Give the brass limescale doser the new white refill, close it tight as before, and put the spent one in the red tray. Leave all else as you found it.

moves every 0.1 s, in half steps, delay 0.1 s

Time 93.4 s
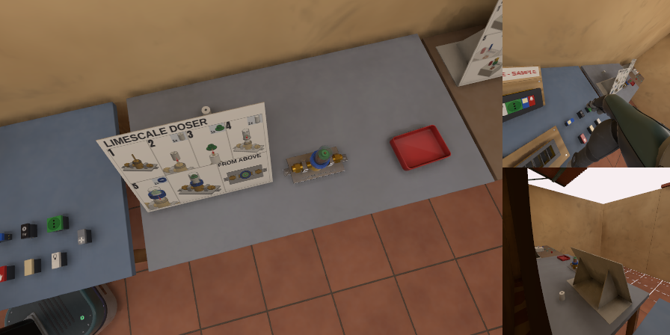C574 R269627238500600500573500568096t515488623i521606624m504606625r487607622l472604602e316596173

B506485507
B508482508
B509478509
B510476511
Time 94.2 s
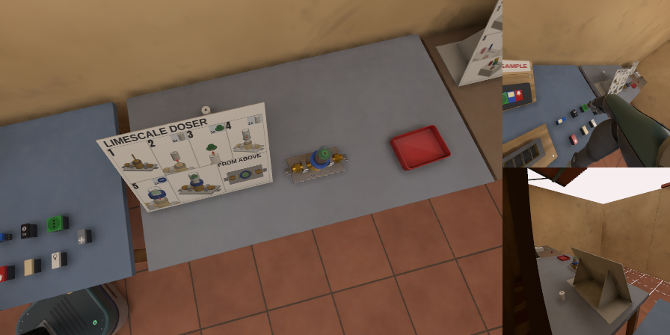C574 R282627232500600500569500572096t515488623i521606624m504606625r487607622l472604602e332596170

B516463517
B517460519
B518458520
B519455521
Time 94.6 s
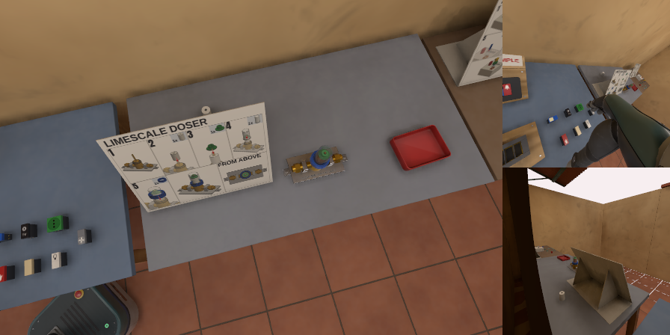C574 R294627227500600500565500576096t515488623i521606624m504606625r487607622l472604602e347596168

B520453521
B521450523
B522449524
B523447525
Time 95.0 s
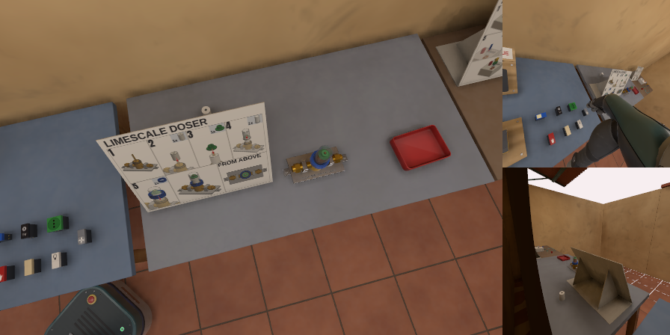C574 R311627221500600500559500580096t515488623i521606624m504606625r487607622l472604602e370596166

B524445525
B525442526
B526441527
B526440528
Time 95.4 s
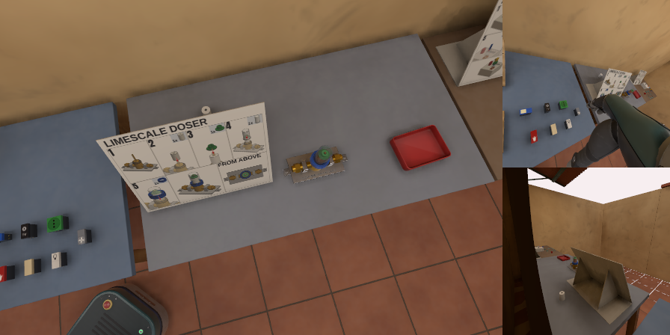C574 R327627217500600500554500584096t515488623i521606624m504606625r487607622l472604602e387596166

B527439529
B528437529
B528436530
B528435530
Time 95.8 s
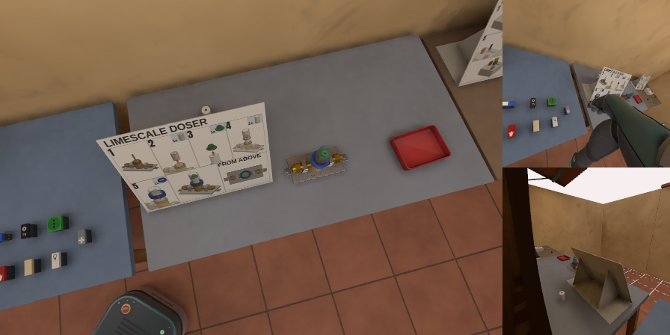C574 R348627213500600500547500588096t515488623i521606624m504606625r487607622l472604602e411596168

B529434531
B530433531
R499500498 B530432531
B530432531
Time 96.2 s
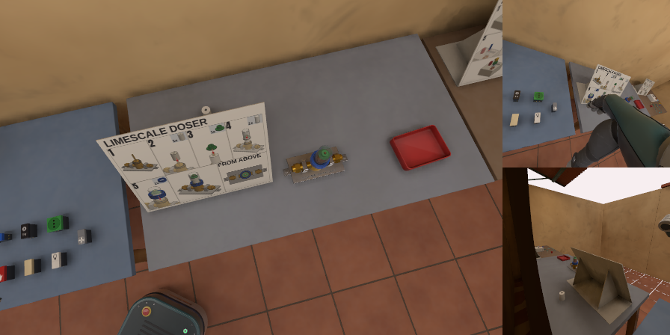C574 R370627211500600500538500592096t515488623i521606624m504606625r487607622l472604602e437596172

B530431532
B530431532
B530431532
B530431532
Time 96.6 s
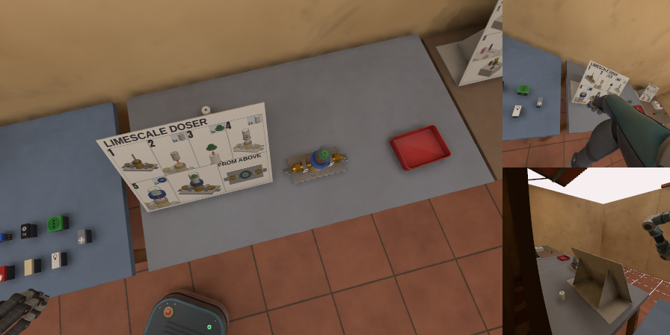C574 R394627211500600500530500595096t515488623i521606624m504606625r487607622l472604602e464596178

B530431532
B530431532
B530432531
B530433531
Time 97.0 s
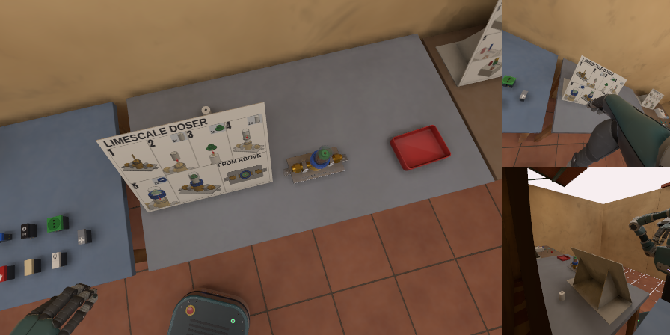C574 R417627213500600500521500598096t515488623i521606624m504606625r487607622l472604602e490596187

B530433531
B529434531
B529434531
B528436530
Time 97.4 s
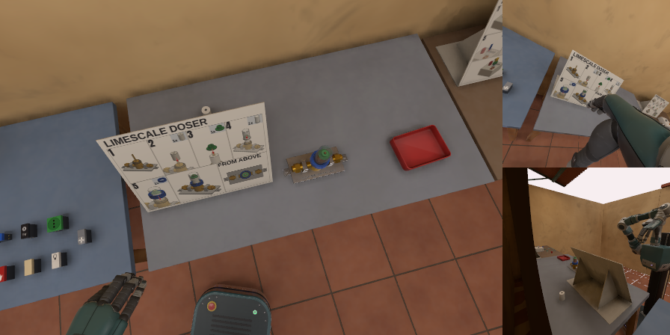C574 R442627219500600500511500599096t515488623i521606624m504606625r487607622l472604602e520596201

B528437529
B527438528
B526439528
B525441528
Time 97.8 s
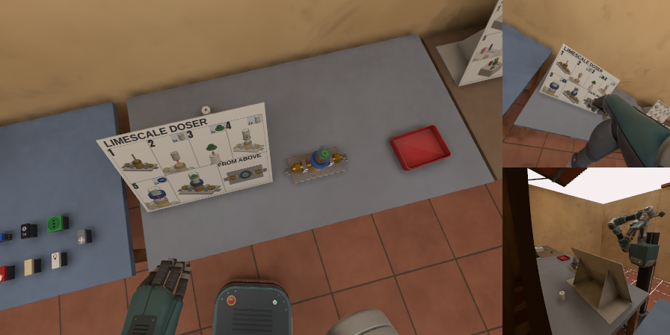C574 R462627225500600500502500600096t515488623i521606624m504606625r487607622l472604602e542596214

B525443527
B524444526
B523446525
B523448524
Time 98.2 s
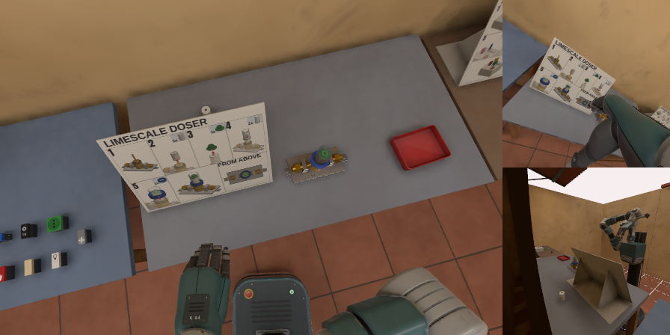C574 R477627230500600500495500600096t515488623i521606624m504606625r487607622l472604602e555596224

B522450523
B521452522
B519454521
B518457519
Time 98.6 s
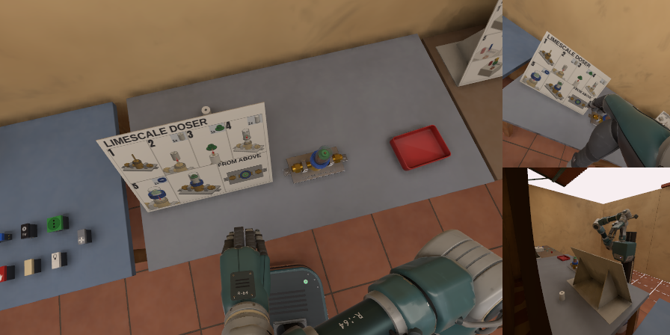C574 R494627238500600500488500599096t515488623i521606624m504606625r487607622l472604602e575596239

B517459518
B516462518
B515464517
B514467515
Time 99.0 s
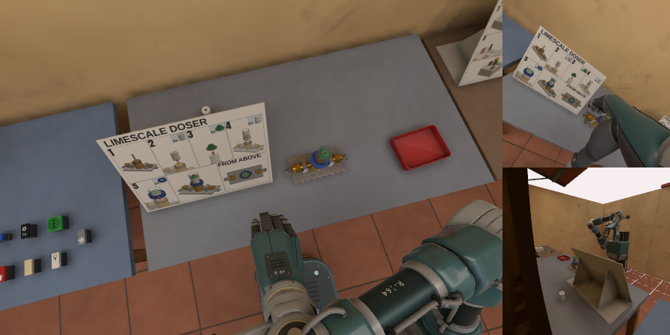C574 R505627244500600500483500599096t515488623i521606624m504606625r487607622l472604602e583596247

B513470514
B512473513
B510475512
B509478510
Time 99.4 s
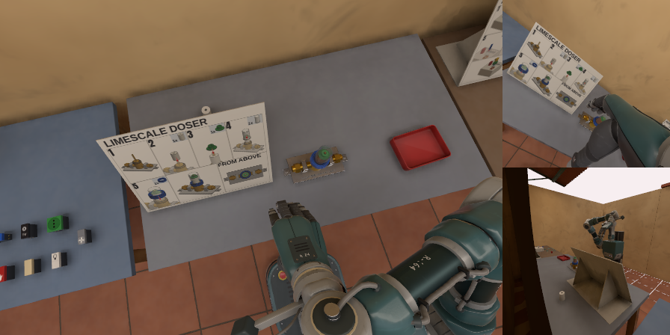C574 R513627249500600500479500598096t515488623i521606624m504606625r487607622l472604602e592596256

B508481508
B507484507
B505487506
B504490505
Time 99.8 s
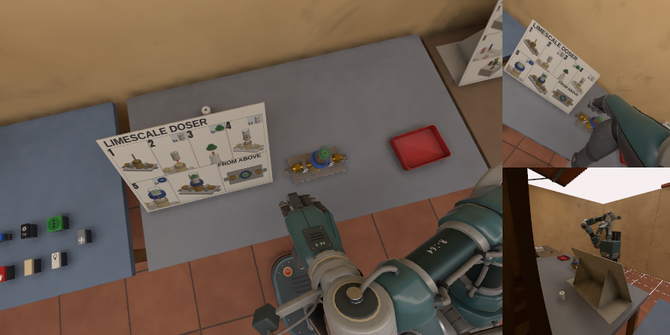C574 R518627252500600500477500597096t515488623i521606624m504606625r487607622l472604602e597596262

B503493503
hold
hold
hold
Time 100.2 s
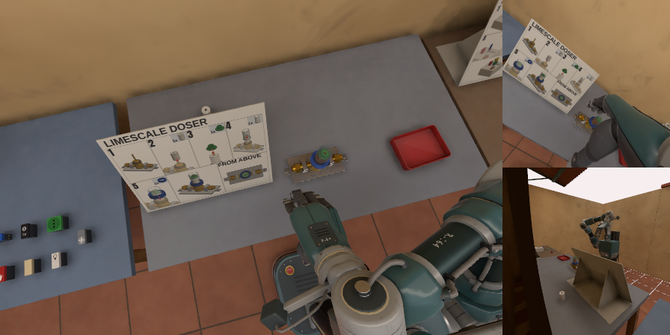C574 R520627254500600500476500597096t515488623i521606624m504606625r487607622l472604602e599596264

hold
hold
hold
R500498498
R499490498e500490500
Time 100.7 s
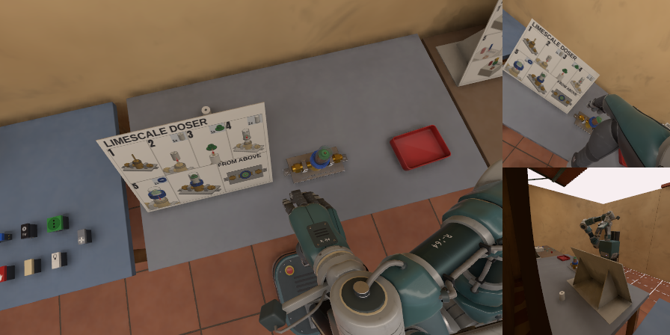C574 R520627253500600500476500597096t515488623i521606624m504606625r487607622l472604602e599596264

R499478496e500478500
R499466496e500466502
R499456496e500460500
R499446498e500456498
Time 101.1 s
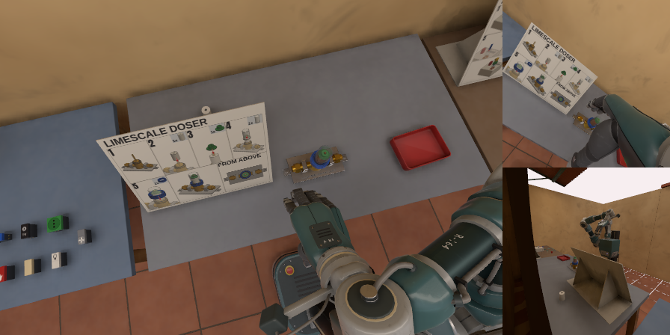C574 R520621253500600500476500597096t515488623i521606624m504606625r487607622l472604602e599591264

R500448498e500456498
R500454498e500458500
R499458498e500460502
R499460498e500460502
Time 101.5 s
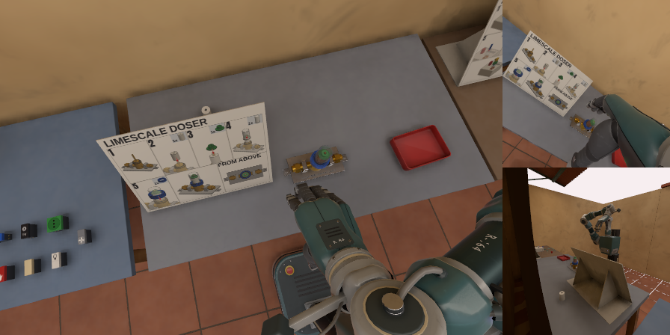C574 R520611253500600500476500597096t515488623i521606624m504606625r487607622l472604602e599582263

R499460498e500458502
R500458498e502456500
R500456498e500456500
R499456496e500458500
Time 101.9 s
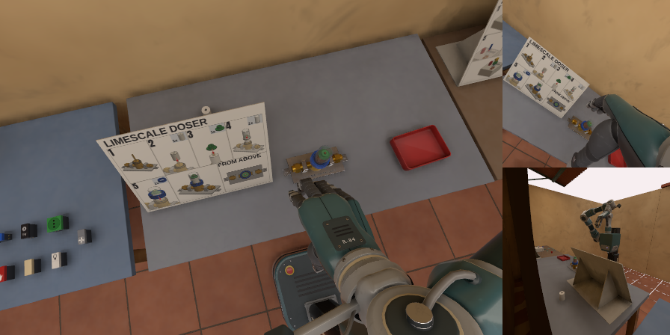C574 R520602253500600500476500597096t515488623i521606624m504606625r487607622l472604602e599573263

R499458496e500460502
R499460498e500460502
R499458498e500458502
R499456498e500456500
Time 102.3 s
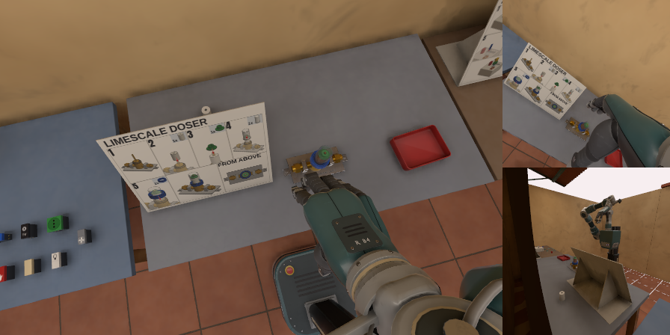C574 R520592253500600500476500597096t515488623i521606624m504606625r487607622l472604602e599562263

R499456496e500456500
R500458498e501458502
R500464498e501460504
R500476498e501466504
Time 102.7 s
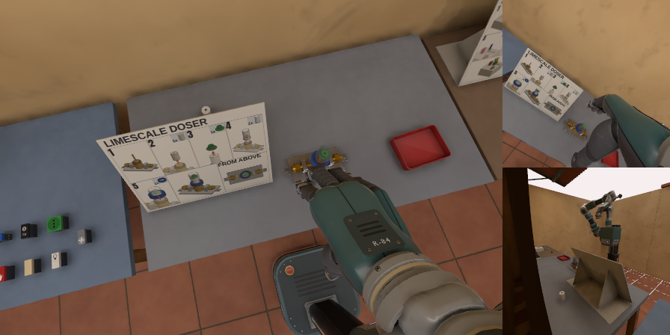C574 R520583253500600500476500597096t515488623i521606624m504606625r487607622l472604602e599553263

R499488496e499482504
hold
hold
hold
hold
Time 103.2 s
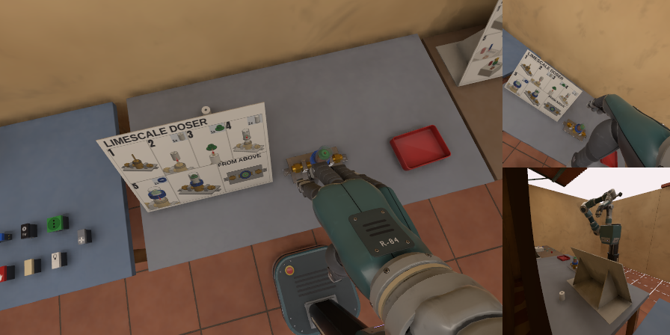C574 R520582253500600500476500597096t515488623i521606624m504606625r487607622l472604602e599551264

E499504
E494523
E487549
E481570
E481570
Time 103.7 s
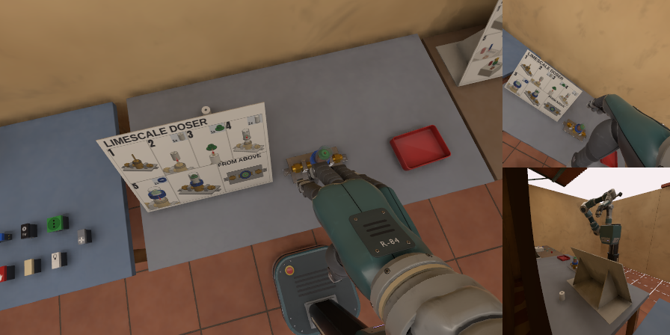C574 R520582253500600500476500597096t515488623i521606624m504606625r487607622l472604602e599551264

E486550
hold
hold
hold
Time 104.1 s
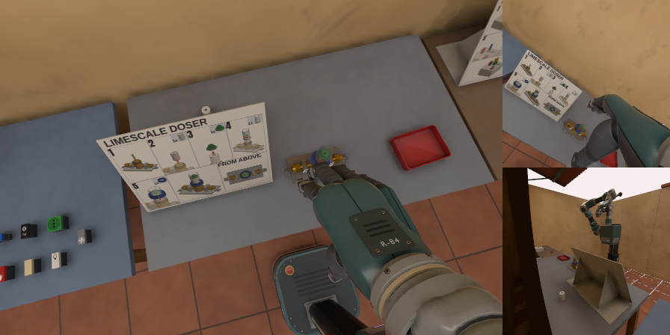C574 R520582253500600500476500597096t515488623i521606624m504606625r487607622l472604602e599551264

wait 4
Rr500499500
Ri501500500m501500500r500480501l501492504
Ri502500500m502500500r501448487l503463506
Ri502500500r502439457l507439486
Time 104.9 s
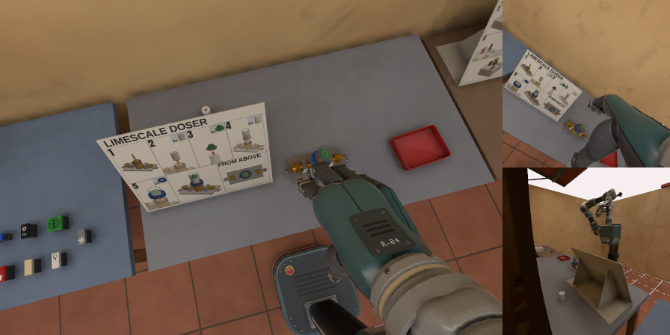C574 R520582253500600500476500597096t515488623i522605624m505606625r487592623l473598605e599551264

Rr502461448l506449460
Rr502488463l504476457
Rr501499489l500496474
Rr500500498l500501490
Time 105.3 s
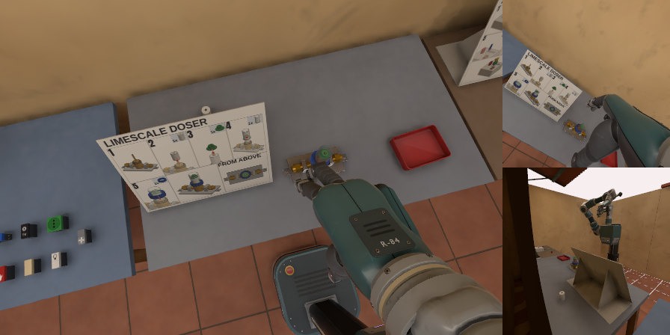C574 R520582253500600500476500597096t515488623i523606624m506606625r490540571l479538571e599551264

R500502500r500500498
R506516511l501500498e518498503
R515532524r500500498l500500498e536496503
R526552542r500500498l500500499e554496506
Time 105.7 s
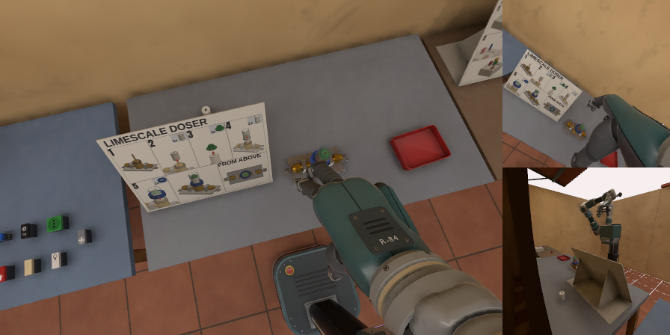C574 R520583254500600500476500597096t515488623i523606624m506606625r490540568l479539561e601551264

R534566558e560510521
R537574564
R537574566
R533574563
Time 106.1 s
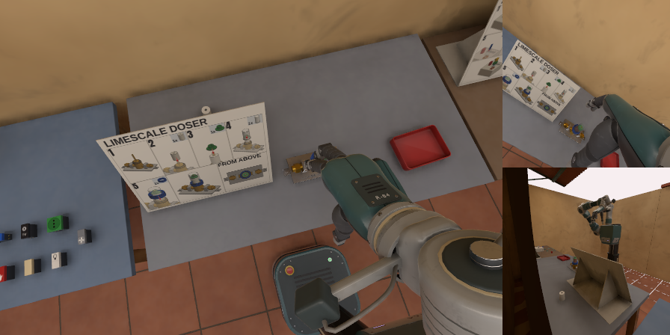C574 R528598267500600500476500597096t515488623i523606624m506606625r490540566l479539560e614555271

R533574561
R535574562
R537574562
R539574562
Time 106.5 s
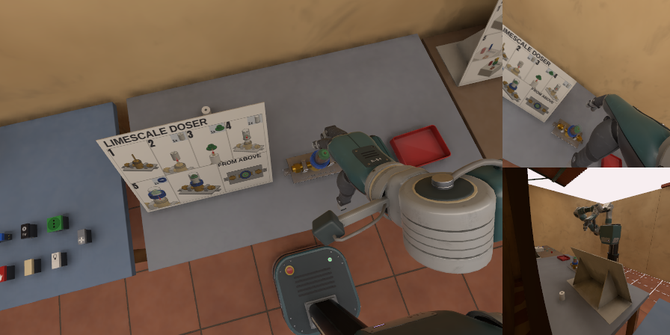C574 R534612280500600500476500597096t515488623i523606624m506606625r490540566l479539560e621563277

R537572562
R535570562
R535570562502498498500
R535572564
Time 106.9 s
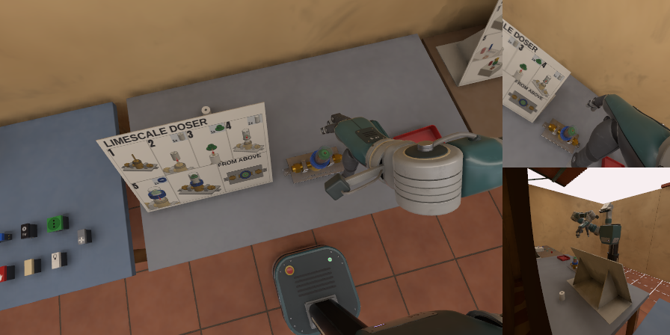C574 R543627293500600499476500597096t515488623i523606624m506606625r490540566l479539560e631574283

R535576566
R535576566
R531574561
R521568539
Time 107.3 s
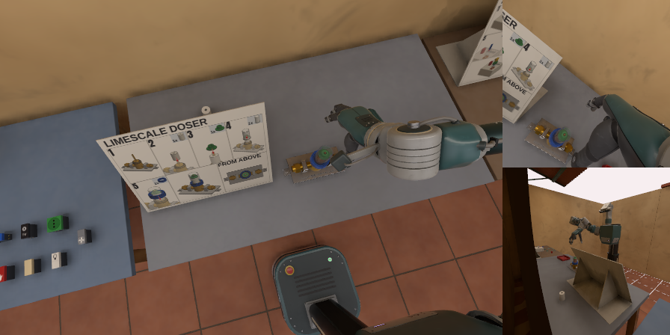C574 R551643308501600500475500597096t515488623i523606624m506606625r490540566l479539560e640586286

R508560515e507530507
R500556498e499524508
R497554495e499524508
R499546496
